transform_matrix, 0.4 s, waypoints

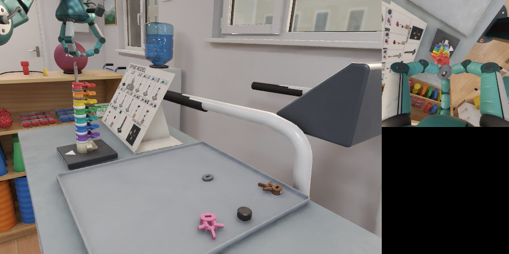R 455 369 1176, 1 -1 -100, -100 4 -1, 28, tips 0 -23 136, 19 11 136, -19 11 136. Base. Camera 272 -439 1231, 55 77 -31, 82 -57 4
matrix: -0.040 -0.999 0.012 0.455 -0.999 0.040 -0.007 0.369 0.006 -0.012 -1.000 1.176; gripper: 0.028; thumb: 0.000 -0.023 0.136; index: 0.019 0.011 0.136; middle: -0.019 0.011 0.136
base: 0.000 0.000 0.000

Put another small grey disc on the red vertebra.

matrix: 0.027 -1.000 0.009 0.441 -1.000 -0.028 -0.005 0.393 0.005 -0.009 -1.000 1.165; gripper: 0.024; thumb: 0.000 -0.021 0.135; index: 0.018 0.009 0.135; middle: -0.018 0.009 0.135
base: 0.000 0.000 0.001
